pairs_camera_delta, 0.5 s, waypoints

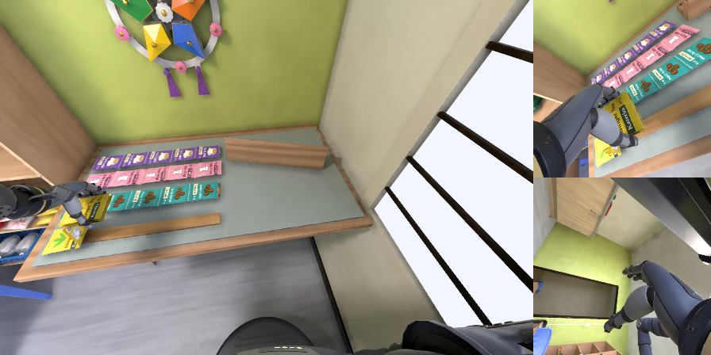R -194 542 358, -100 4 -3, 4 48 -88, 96, tips 15 -12 123, 21 106 124, 4 106 125, -13 107 122, -28 104 102. L -476 91 544, 4 65 76, 18 74 -65, 77, tips 16 0 125, 21 -93 125, 4 -93 125, -13 -93 121, -28 -93 108. Base. Head -7 48. Camera 603, 0 -67 -74

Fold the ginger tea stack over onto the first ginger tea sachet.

R: position x=+0 y=+0 z=+0 thumb thumb_x=+0 thumb_y=+0 thumb_z=+0 index index_x=+0 index_y=+0 index_z=+0 middle middle_x=+0 middle_y=+0 middle_z=+0 ring ring_x=+0 ring_y=+0 ring_z=+0 little little_x=+0 little_y=+0 little_z=+0 | L: position x=-101 y=+34 z=+12 rotation rx=+0.0 ry=-0.1 rz=+0.1 grip=-15 thumb thumb_x=-2 thumb_y=-14 thumb_z=+1 index index_x=+0 index_y=+6 index_z=+1 middle middle_x=+0 middle_y=+2 middle_z=+0 ring ring_x=+0 ring_y=+3 ring_z=+0 little little_x=+0 little_y=+1 little_z=+0 | base forward=+0 left=+0 turn_left=+0.0
